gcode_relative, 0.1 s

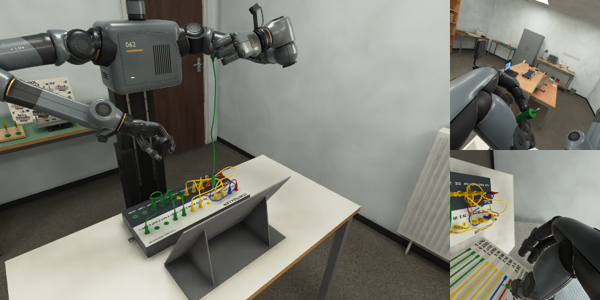R 380 -104 340, 70 25 -67, -34 94 0, 35, tips 16 21 124, 26 73 125, 6 73 125, -13 40 66. L 498 2 652, -61 -64 -46, -65 74 -18, 1, tips 17 -32 107, 25 -55 108, 6 -45 66, -13 -42 58. Base. Camera 1104 -448 763, -68 57 -46, 63 77 2

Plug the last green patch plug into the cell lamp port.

T1 G91 G1 X0.0 Y0.0 Z0.0 A0.0 B0.0 C0.0 S35.2
T2 G91 G1 X0.3 Y-11.1 Z0.9 A0.0 B0.3 C-0.8 S0.0
